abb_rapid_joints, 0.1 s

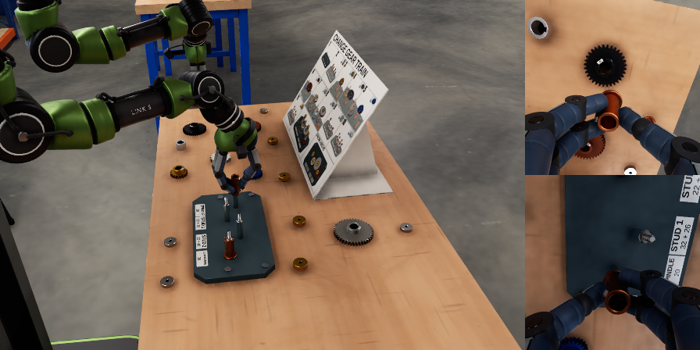R joints -32 6 84 -16 -57 -155, 495 5 76, -4 -4 -100, -98 -19 5, 5, tips 0 -11 144, 12 14 147, -12 8 144. L joints 22 -1 100 -38 -87 -108, 416 434 121, 0 0 -100, -11 99 0, 6, tips 0 12 145, 12 -13 147, -12 -10 146. Torso joints 845. Base. Camera 469 -949 698, 7 84 -53, 99 -10 -2
T_ROB_R: MoveAbsJ [-31.9,5.9,84.4,-16.4,-56.6,-155.1], vmax, fine, tool0;
T_ROB_R: g_MoveTo 5.3;
T_ROB_R: Set_thumb [0.0,-11.2,144.3];
T_ROB_R: Set_index [11.5,14.4,147.0];
T_ROB_R: Set_middle [-11.5,7.9,144.3];
T_ROB_L: MoveAbsJ [22.4,-1.4,99.9,-38.4,-86.5,-107.7], vmax, fine, tool0;
T_ROB_L: g_MoveTo 6.2;
T_ROB_L: Set_thumb [0.0,11.8,145.1];
T_ROB_L: Set_index [11.5,-12.9,146.6];
T_ROB_L: Set_middle [-11.5,-10.0,146.2];
Set_torso [845.0];
Set_base [0.0,0.0,0.0];

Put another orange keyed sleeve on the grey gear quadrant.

T_ROB_R: MoveAbsJ [-32.0,5.8,81.4,-17.4,-53.8,-153.9], vmax, fine, tool0;
T_ROB_R: g_MoveTo 0.0;
T_ROB_R: Set_thumb [0.0,-0.8,140.6];
T_ROB_R: Set_index [11.5,0.6,142.0];
T_ROB_R: Set_middle [-11.5,2.0,142.8];
T_ROB_L: MoveAbsJ [22.3,-1.6,100.3,-38.4,-86.7,-107.8], vmax, fine, tool0;
T_ROB_L: g_MoveTo 0.0;
T_ROB_L: Set_thumb [0.0,-1.6,139.7];
T_ROB_L: Set_index [11.5,1.9,140.6];
T_ROB_L: Set_middle [-11.5,-1.3,142.9];
Set_base [0.0,0.1,0.0];
